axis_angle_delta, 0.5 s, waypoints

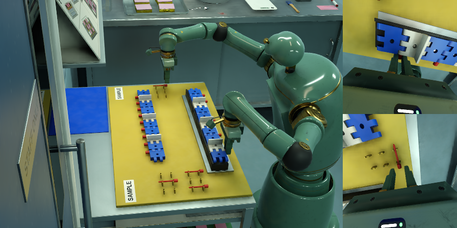R 656 -248 62, 0 1 -100, 11 -99 -1, 25. L 448 284 62, 1 1 -100, 10 -99 -1, 10. Base. Camera 754 1571 1083, -6 -83 -56, -100 5 4

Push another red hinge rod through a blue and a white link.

right position: 0.0 0.0 0.0; rotation: -0.22 0.44 -0.87 0.7
left position: 0.1 0.1 -0.1; rotation: -0.16 -0.84 0.52 0.1; gripper: 2.2
base: 0.0 0.0 0.0
